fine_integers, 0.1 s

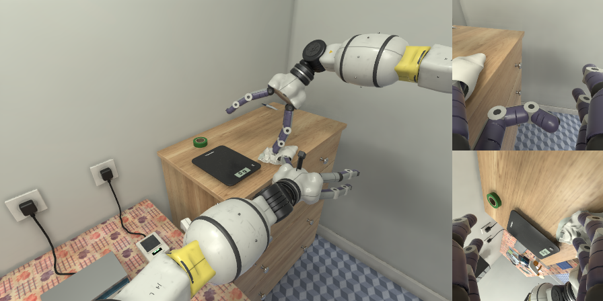R 965 -463 1051, 26 60 -76, -69 -43 -58, 202, tips 30 -117 235, 29 116 235, -29 116 234, -29 -117 235. L 733 -567 940, 27 -94 -22, -96 -29 4, 202, tips 29 125 233, 29 -117 235, -29 35 156, -29 117 235. Camera 308 116 1485, 71 -47 -52, -57 -82 -2
96533,-46272,105130,-21920,10481,282,20170,2962,-11718,23460,2948,11634,23494,-2948,11636,23443,-2948,-11711,23473,73332,-56657,94049,16172,-11645,12487,20170,2948,12505,23281,2948,-11690,23465,-2948,3456,15562,-2948,11663,23461

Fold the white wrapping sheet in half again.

96467,-45792,106009,-22142,10385,-214,20170,2961,-11724,23457,2948,11518,23556,-2948,11619,23449,-2948,-11673,23497,73310,-56664,93997,16201,-11583,12424,20170,2948,12512,23277,2948,-11638,23447,-2948,3452,15630,-2948,11691,23447
